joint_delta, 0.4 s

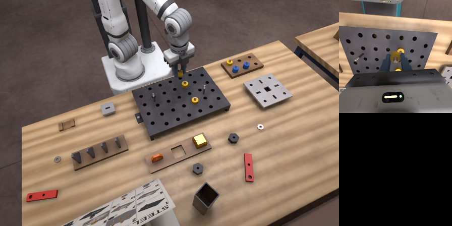R joints -30 -6 127 1 59 20, 350 169 910, 0 1 -100, -15 99 1, 27. Torso joints 318. Base. Camera 909 -76 1522, -53 17 -83, 38 92 -5

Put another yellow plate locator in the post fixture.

R626491563490446458473 B500500500
